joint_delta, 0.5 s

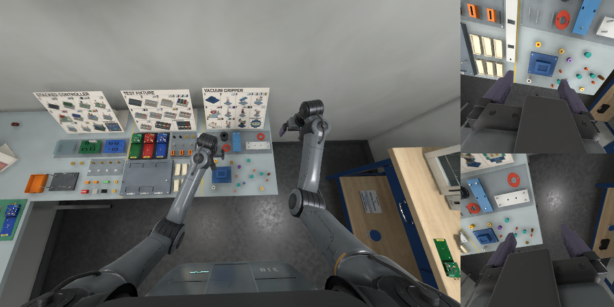R joints 24 1 16 79 -24 -103 9, 552 -327 318, 0 0 -100, 0 -100 0, 94. L joints 8 -3 -21 87 1 -96 20, 456 84 246, 0 0 -100, 0 -100 0, 94. Torso joints 786. Base. Camera 212 -2 1040, 31 -1 -95, -3 -100 0

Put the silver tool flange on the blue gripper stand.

R503501499498500501500500 L502499501498500500500500 B526497500
